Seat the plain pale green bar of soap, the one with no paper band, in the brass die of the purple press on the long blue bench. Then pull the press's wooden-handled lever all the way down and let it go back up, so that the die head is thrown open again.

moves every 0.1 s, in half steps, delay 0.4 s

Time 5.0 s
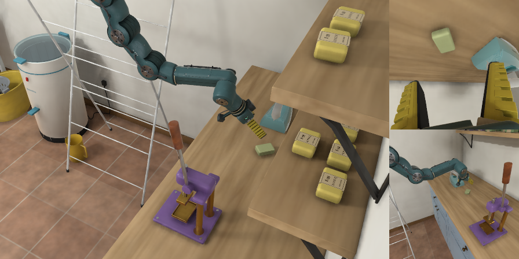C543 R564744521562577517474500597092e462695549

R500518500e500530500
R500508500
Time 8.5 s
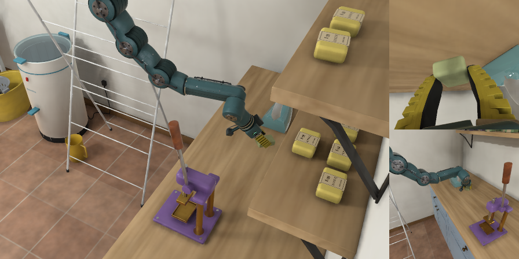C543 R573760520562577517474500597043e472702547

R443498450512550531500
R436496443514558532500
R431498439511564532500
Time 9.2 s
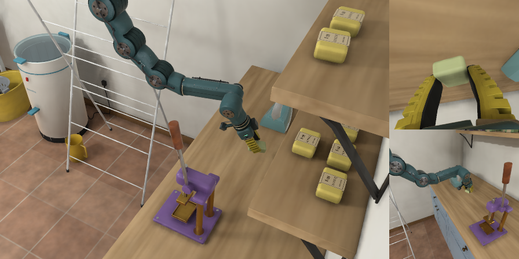C543 R562759510550587505509489599043e469704546

R430496437491572519500
R430494437488570516500
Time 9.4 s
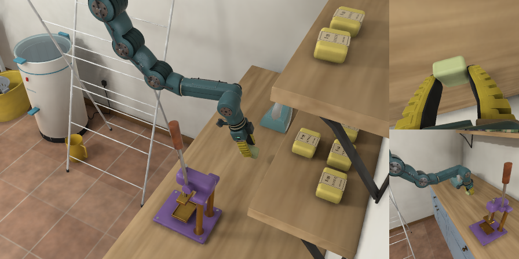C543 R555758504540592497534489593043e468704546

R430496437485570513500
R430496437481572509500
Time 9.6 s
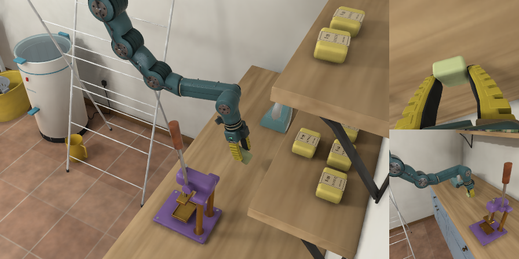C543 R547758497530595488557493582043e468704545

R429494439476570505500
R429494439472568504500
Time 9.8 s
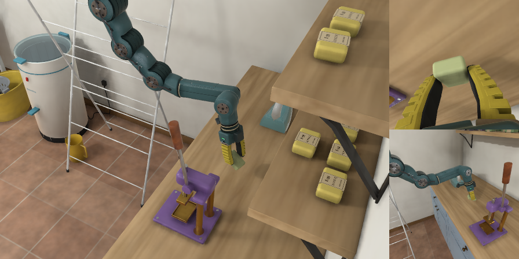C543 R540758490519596479577499564043e467704545

R430496437469568501500
R431494439466564498500
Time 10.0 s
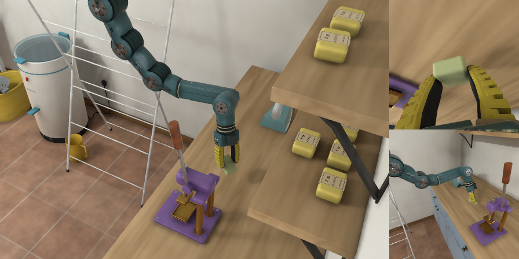C543 R532757483508595471591506542043e467704544

R434494441466558496500
R446496455469546495500
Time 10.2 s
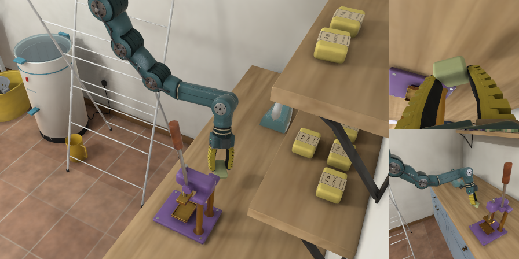C543 R525756477497593462598510516043e467704543

R464498469476532497500
R481498482486516498500
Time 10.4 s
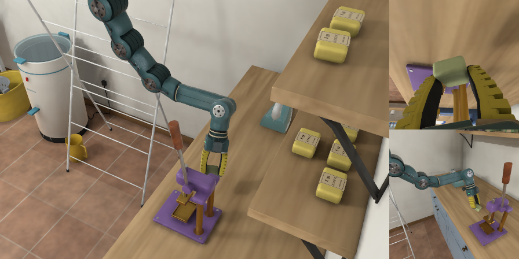C543 R517756470486588454599510490043e467704542

R493498493496506499500
hold
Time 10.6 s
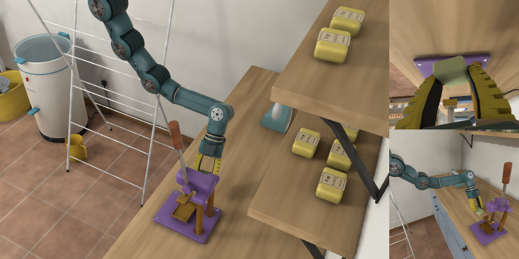C543 R510755464477582448594506468043e466704540

hold
R492510479
